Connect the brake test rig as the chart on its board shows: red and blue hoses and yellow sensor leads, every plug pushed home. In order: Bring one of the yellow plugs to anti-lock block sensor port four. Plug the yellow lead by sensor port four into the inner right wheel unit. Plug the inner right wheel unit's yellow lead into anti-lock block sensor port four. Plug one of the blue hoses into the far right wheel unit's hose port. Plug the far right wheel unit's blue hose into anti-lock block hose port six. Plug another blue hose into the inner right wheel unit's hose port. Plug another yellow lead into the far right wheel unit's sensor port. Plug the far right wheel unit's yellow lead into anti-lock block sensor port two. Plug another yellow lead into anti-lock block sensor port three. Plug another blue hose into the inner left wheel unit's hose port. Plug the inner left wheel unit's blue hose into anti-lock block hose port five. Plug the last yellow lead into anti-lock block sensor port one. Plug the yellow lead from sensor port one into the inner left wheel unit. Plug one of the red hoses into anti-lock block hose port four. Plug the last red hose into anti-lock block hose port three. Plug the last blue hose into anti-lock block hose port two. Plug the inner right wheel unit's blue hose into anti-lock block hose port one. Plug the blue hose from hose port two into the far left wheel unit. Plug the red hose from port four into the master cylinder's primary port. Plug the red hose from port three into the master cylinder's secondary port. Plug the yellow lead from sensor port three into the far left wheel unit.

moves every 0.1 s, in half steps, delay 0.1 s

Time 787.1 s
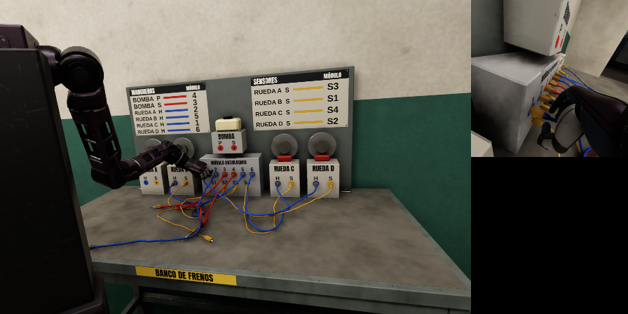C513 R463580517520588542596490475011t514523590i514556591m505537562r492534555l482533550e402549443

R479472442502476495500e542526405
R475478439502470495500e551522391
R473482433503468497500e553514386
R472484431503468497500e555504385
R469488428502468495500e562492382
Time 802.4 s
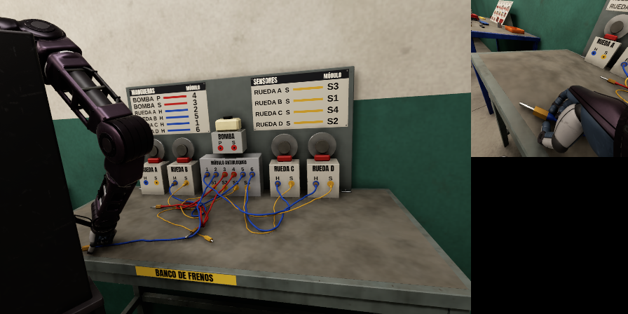C513 R386605431456589490481501598008t515525591i515554591m506536562r492534555l482533550e443516385

hold
R500498500
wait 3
Rt500504500i501495501
hold
Rt500504500i501495500
Ri500494500
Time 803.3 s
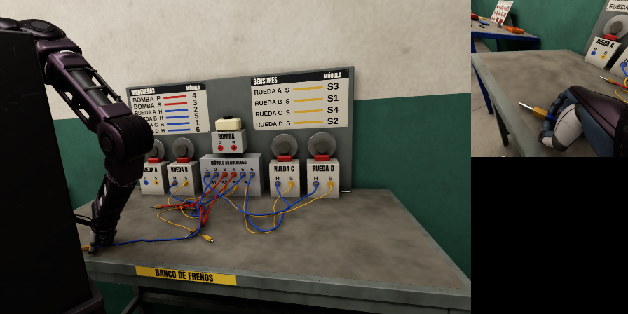C513 R386605431456590490481501598004t515527591i515551592m506536562r492534555l482533550e444516385

Rt500499500i500498500
Rt501502497i501495497m500500499
Rt501507495i502492494m500500497r500500498l500500498
Rt501512493i502489492l501500498
Rm500500497r500500497
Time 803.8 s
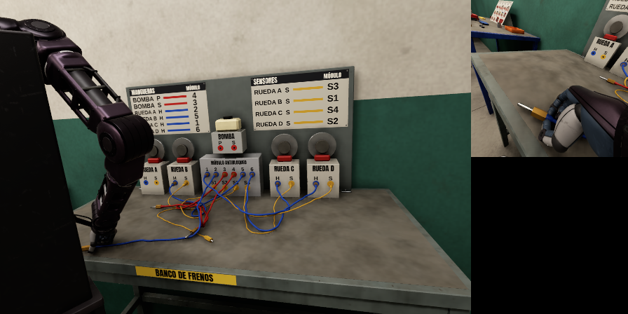C513 R386605431456589490481501598002t515528590i516547591m506536561r492534555l482533550e444516385

Rt502513494i502488493m500500497l501501498
Rt502512495i501488493r500500498
Ri501487493m500500497r500500498l500500498
Ri503487492r500500498l500500498
Rt502512494i503486491m500500497r500500498
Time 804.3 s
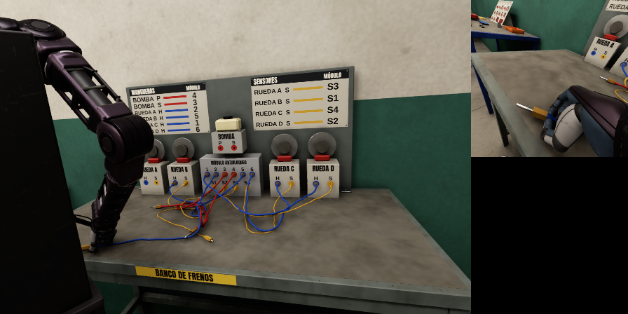C513 R386605431456590490481501598000t514530589i516546592m506536557r492534551l483533546e444516385

Rt502513494r500500498l500500498
Ri503486491m500500498r500501498
hold
hold
R490492503502504502500t503513494m500501499r499501499l500501499
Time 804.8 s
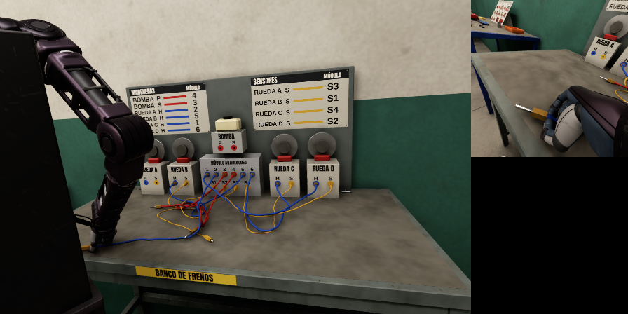C513 R386605431456590490481501598000t514530589i516546592m506536554r492534548l482533544e444516385

R484482503502508502500
R478470504500512502500
R472464506500516504500
R470466507500518504500
R470470507502518504500r500501499l500501500
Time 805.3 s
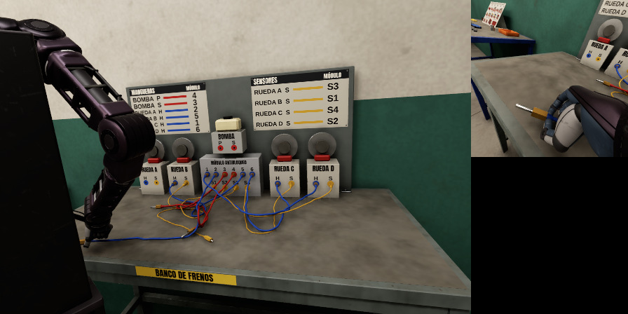C513 R383600432454589495489500599000t514530589i516546592m506537553r491535548l482534543e445515384

R473476510502520502500e487506487
R473480516504522502500e483510493
R474484524506524499500e484516503
R476486528506524499500e485520509
R481486532504524500500e487520513
